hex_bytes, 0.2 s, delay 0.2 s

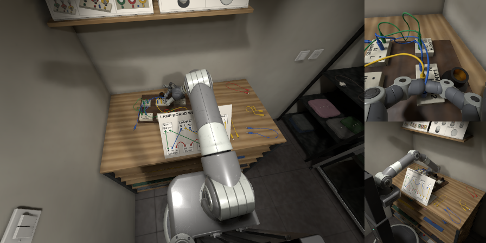R -139 797 763, -82 57 7, 8 0 100, 0, tips 0 -11 157, 30 116 165, 0 7 159, -30 121 161. Base. Head -9 55. Camera 877, 0 82 57, 100 0 0

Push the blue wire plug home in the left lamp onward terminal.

7CF80F823800800800FF88007CD82B8007F480680084F83E8007CC827800800800800800
